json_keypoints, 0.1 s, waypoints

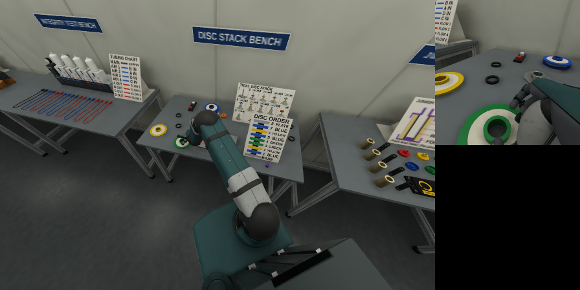R 745 145 38, 31 53 -79, 86 -50 0, 35, tips 15 12 112, 15 81 112, 6 44 74. Base. Camera 10 147 850, 58 -21 -79, -34 -94 0
{"arm": {"points": [708.1, 81.0, 132.3, 721.4, 158.7, 37.7, 769.0, 130.8, 37.6], "thumb": [15.5, 12.4, 111.6], "index": [15.4, 81.5, 111.9], "middle": [6.3, 43.6, 74.1]}, "base": [0.0, 0.0, 0.000]}

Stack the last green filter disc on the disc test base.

{"arm": {"points": [716.5, 92.9, 106.4, 730.2, 169.8, 11.8, 774.7, 144.8, 11.8], "thumb": [15.5, 15.4, 111.6], "index": [15.4, 77.5, 111.9], "middle": [6.3, 43.9, 73.3]}, "base": [-0.2, 0.0, 0.000]}
